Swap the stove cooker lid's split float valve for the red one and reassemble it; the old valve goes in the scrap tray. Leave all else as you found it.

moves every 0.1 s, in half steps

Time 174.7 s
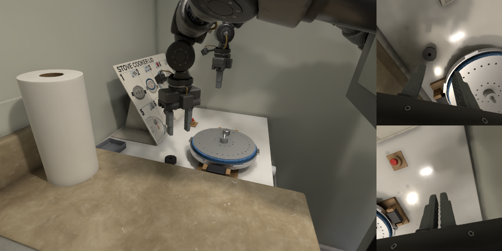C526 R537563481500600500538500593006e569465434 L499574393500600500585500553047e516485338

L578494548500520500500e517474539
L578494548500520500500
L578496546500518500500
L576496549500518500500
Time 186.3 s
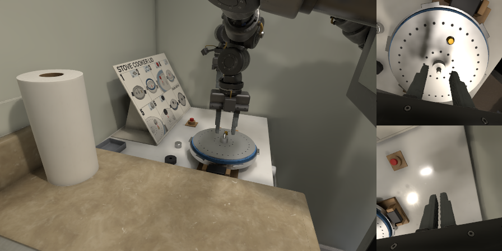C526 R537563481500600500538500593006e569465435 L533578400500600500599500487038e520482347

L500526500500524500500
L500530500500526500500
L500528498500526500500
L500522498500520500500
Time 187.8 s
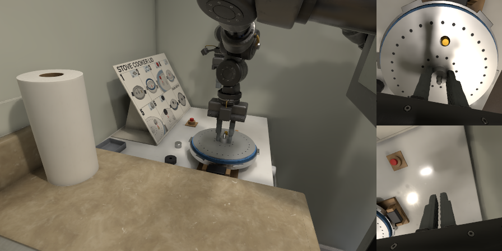C526 R537563481500600500538500593006e569465435 L533585400501600500594499466025e519487348

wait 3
L500498500
L500494500
L500490500
L502486500
L502484500
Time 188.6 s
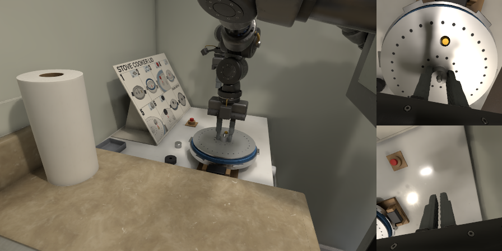C526 R537563481500600500538500593006e569465435 L533584400501600500594499466025e519486348

L502484500
L500484500
L500484500
L500484500
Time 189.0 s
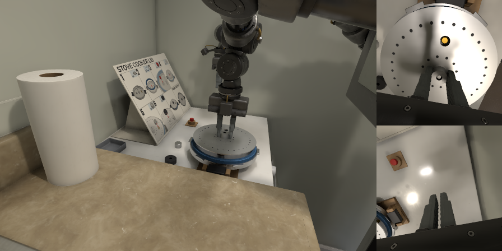C526 R537563481500600500538500593006e569465435 L533581400501600500594499466025e519484348

L500486500
L500486500
L500486500
L502486500
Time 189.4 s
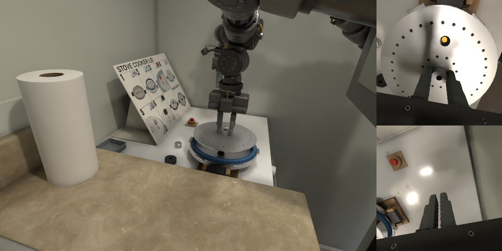C526 R537563481500600500538500593006e569465435 L533578400501600500594499466025e520482347

L502486500
L500486500
L500486500e504484499
L500486500
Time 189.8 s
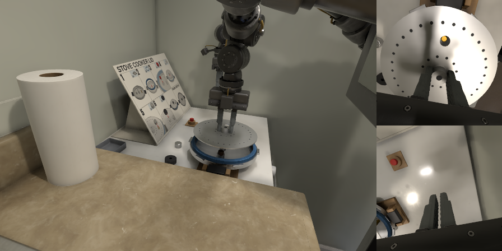C526 R537563481500600500538500593006e569465435 L533576400501600500594499466025e520480347

L502486500
L502488500
hold
hold
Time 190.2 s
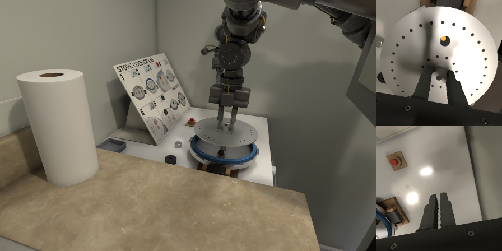C526 R537563481500600500538500593006e569465435 L533574400501600500594499466025e520478346

hold
L494490483
L488482464
L478480439
L473486424
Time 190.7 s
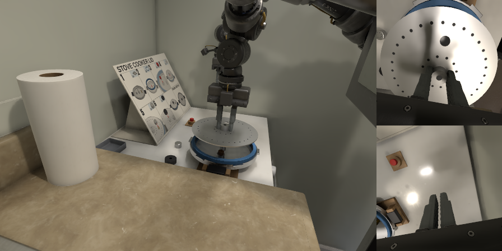C526 R537563482500600500538500593006e569465435 L531572394500600500594500466025e519477340

L470492412e485488415
L470498412
L471500414
L471500414
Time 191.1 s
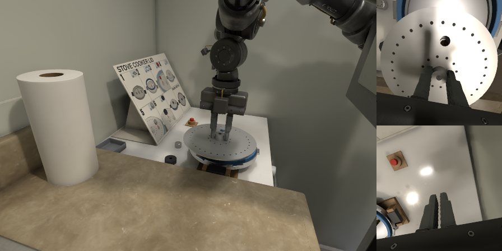C526 R537563481500600500538500593006e569465435 L525572377501600500594500466025e516475323

L470500412
L472502412e501498414
L472502412
L471500414
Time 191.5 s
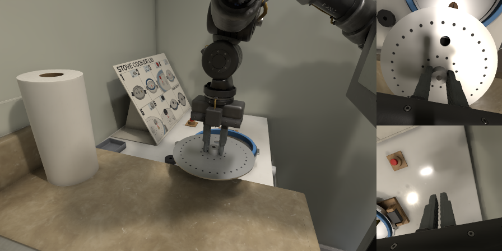C526 R537563481500600500538500593006e569465435 L519572360501600500594500466025e515476305

L471500414
L470500412
L470498412e521502418
L470498412
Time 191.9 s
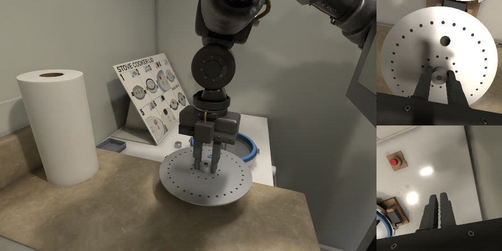C526 R537563481500600500538500593006e569465435 L513572343501600500594499465025e518477288

L470500412
L471506416
L477524433
L486542456
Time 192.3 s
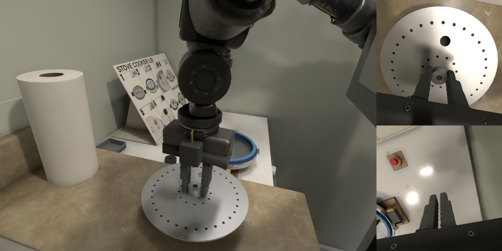C526 R537563481500600500538500593006e569465435 L507574327501600500594499466025e523480274

L493546479e498524492
L497534495
L500518502
hold
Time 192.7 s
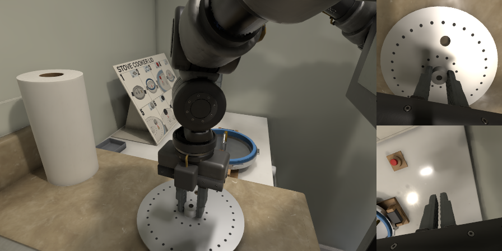C526 R537563481500600500538500593006e569465435 L506582325501600500594499466025e522484273

hold
hold
hold
hold
L502500500
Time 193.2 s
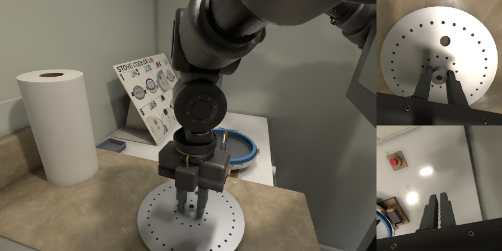C526 R537563481500600500538500593006e569465434 L506582325501600500594499466025e522484273

L502502500
L502504500
L500504500
L500504500
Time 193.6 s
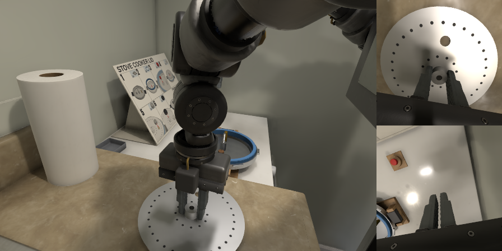C526 R537563481500600500538500593006e569465435 L507583325501600500594499466025e522485273

L500504500e497514497
L500504500
L500498500e500496502
hold
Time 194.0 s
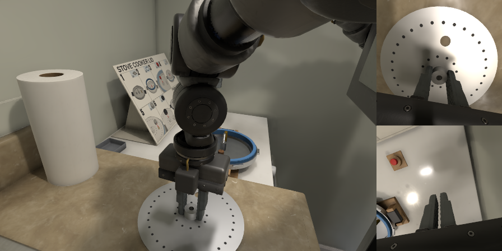C526 R537563481500600500538500593006e568464435 L506583325500600500594500466025e522486273

hold
hold
hold
hold
L502500502500500500515
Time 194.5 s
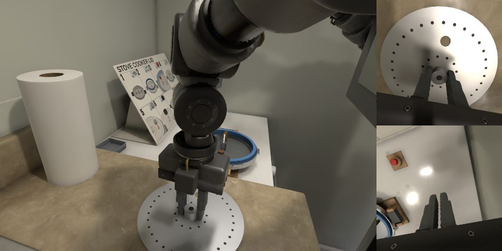C526 R537563481500600500538500593006e569465435 L506583325500600500594500466025e522486273

L502500502500500500509
hold
hold
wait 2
L500496500
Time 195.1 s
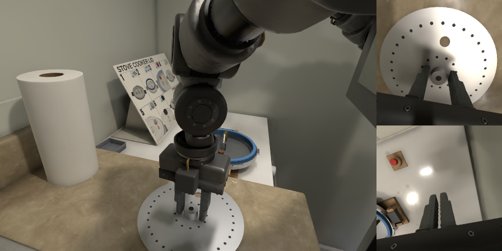C526 R537563481500600500538500593006e569465435 L507583325500600500594499466034e522486273

L500478500
L501460504
L507446521504500499500
L516446544507500496500
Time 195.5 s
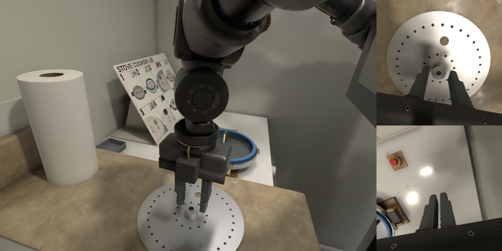C526 R537563481500600500538500593006e569465435 L507577326501600501594500466034e523482273

L523464569513498495500
L529486584515498495500
L533500591517496494500e484502536
L533502593519498494500
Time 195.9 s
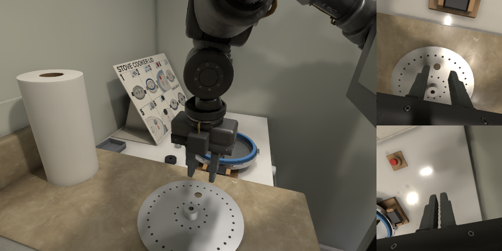C526 R537563481500600500538500593006e569465435 L512572341504599510594500467034e521481278

L533502593519496494500
L533502593519496494500
L535502595519498494500e483514543
L533502593519498494500
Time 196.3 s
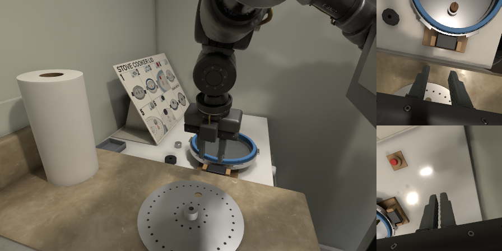C526 R537563481500600500538500593006e569465434 L519573359508597522595500469034e517483287

L533500593519498494500
L535500591519496494500
L535504591519496494500e484520549
L534510589517498494500
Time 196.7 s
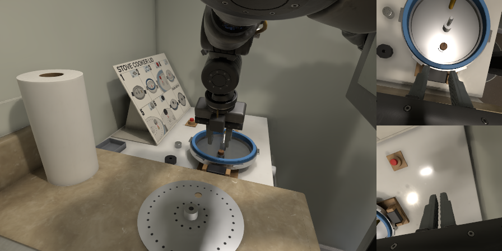C526 R537563481500600500538500593006e569465434 L526573377511593534596499471034e514487296

L526526572514498497500
L520546551
L510548528504500499500
L505538513
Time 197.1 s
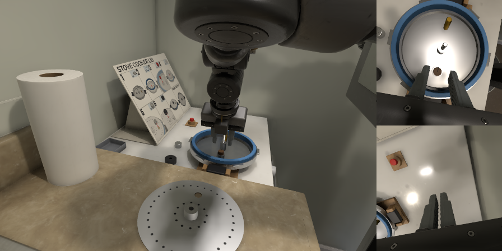C526 R537563481500600500538500593006e569465435 L530580389513591540596499472034e512494304

L503520503
L502508502
hold
L500500500
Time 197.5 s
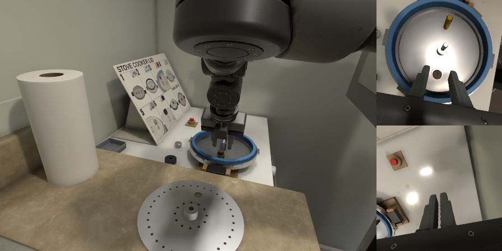C526 R537563481500600500538500593006e569465435 L530583389513591540596499471034e511496305

hold
L500502498500500500494
L500506500
L500510500
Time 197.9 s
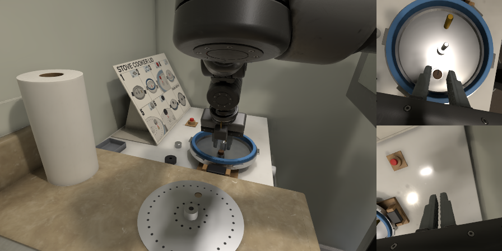C526 R537563481500600500538500593006e569465435 L530584389513591540596499471028e511497305

L500512502
L500512500
L500512500
L498512500502500502500
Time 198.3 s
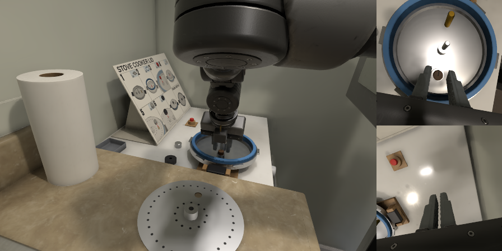C526 R537563481500600500538500593006e569465435 L530586389513591540596499471028e511498305

L498512500
L500512500
L500510500
L500508502
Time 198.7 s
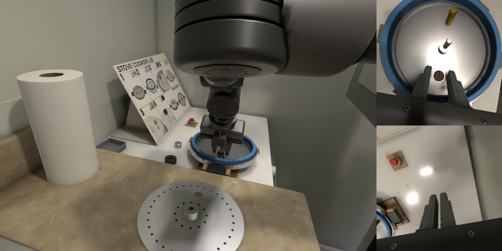C526 R537563481500600500538500593006e569465435 L530589389512590541596500471028e511501305

hold
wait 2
L502500500500500500472
hold
hold
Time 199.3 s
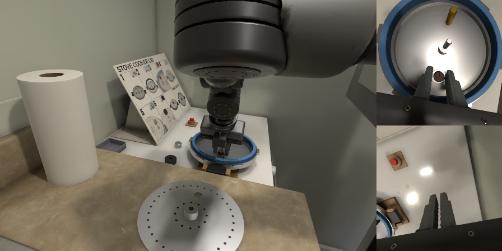C526 R537563481500600500538500593006e569465435 L530589389512590541596500471023e511501305

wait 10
L502496500
L502494500
L502490500
L502486500
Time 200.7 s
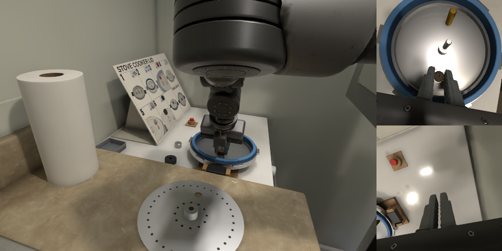C526 R537563481500600500538500593006e569465435 L530588389512590541596500471016e511501305

L502486500
L500486500e500482502
L500486500
L500486500
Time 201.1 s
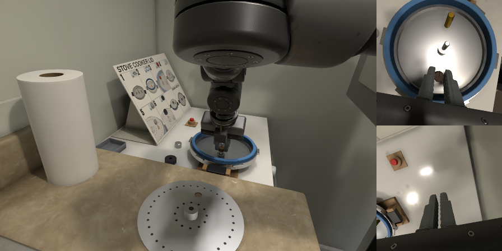C526 R537563481500600500538500593006e568464435 L530585389512590541596500471016e511498305

L502490500
L500492500
L500494500
hold
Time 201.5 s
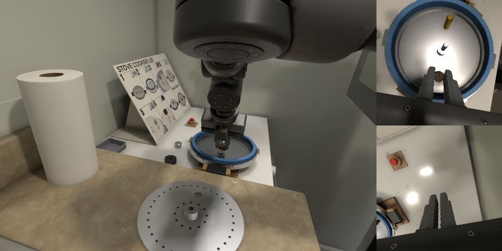C526 R537563481500600500538500593006e568464435 L530584389512590541596500471016e511496305

hold
hold
L500480500
L494462501500498500500
L476450503500488500500
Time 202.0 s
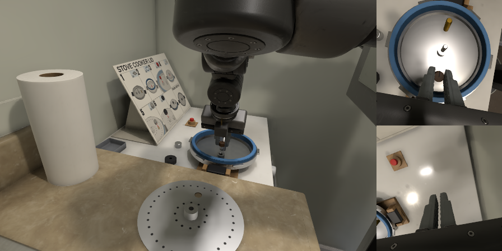C526 R537563481500600500538500593006e568464435 L530580389512590541596500472016e512494304

L456458504500478500500
L440474507500470502500
L434492507500466502500
L432502507502462502500e500500502
